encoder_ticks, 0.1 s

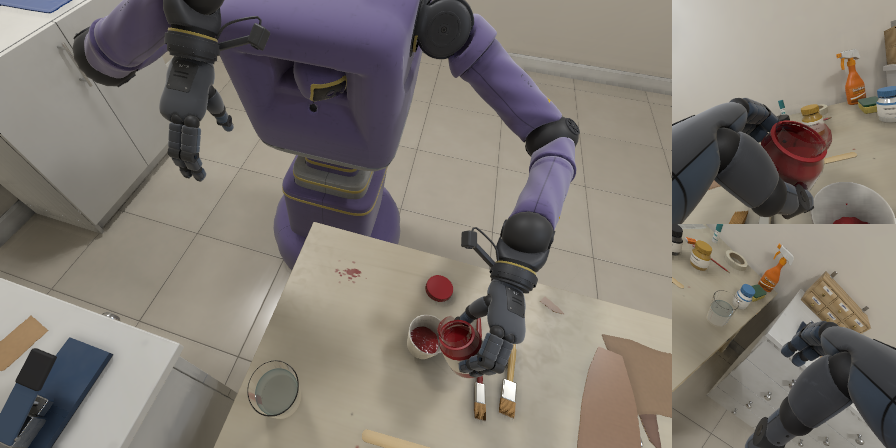R joints 102 11 -58 102 54 -116 72, 538 -25 297, 0 0 -100, 100 0 0, 83, tips 17 -11 104, 26 92 107, 7 92 107. L joints 33 60 -18 99 46 -31 48, 649 413 111, 51 -37 -78, -86 -29 -43, 53, tips 17 -5 106, 26 -74 107, 7 -74 107. Torso joints 205. Camera 841 268 649, -54 -17 -83, -31 95 0
3208,2173,1384,3208,2664,732,2865,83,17,-11,104,26,92,107,7,92,107,2425,2732,1846,3174,2569,1692,2592,53,17,-5,106,26,-74,107,7,-74,107,205

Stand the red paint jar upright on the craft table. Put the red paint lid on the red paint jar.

3208,2173,1385,3208,2664,732,2865,83,17,-11,104,26,92,107,7,92,107,2439,2739,1845,3173,2633,1679,2603,38,19,-39,100,26,-50,102,7,-61,105,205
